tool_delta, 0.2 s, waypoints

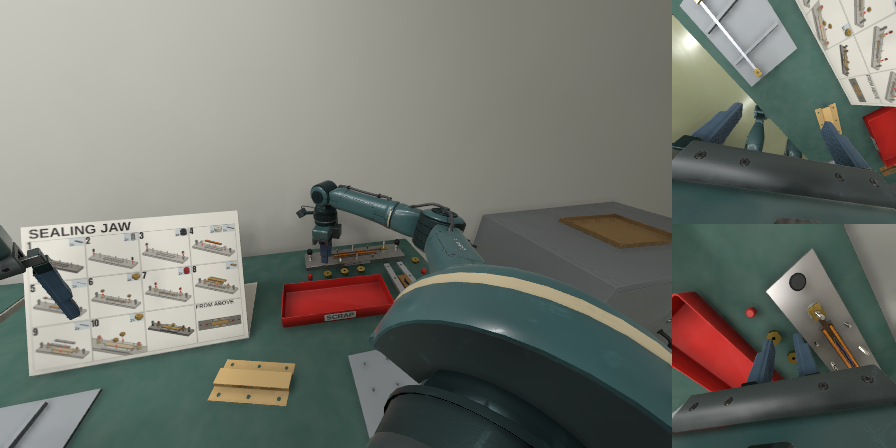R -30 419 580, 0 100 0, 25 0 97, 27. L -378 228 156, 0 100 0, 63 0 78, 110. Base. Head -51 28. Camera 1315, 0 47 89, 100 0 0

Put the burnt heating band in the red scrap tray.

R517538483500499464500 L500500500 B500500500
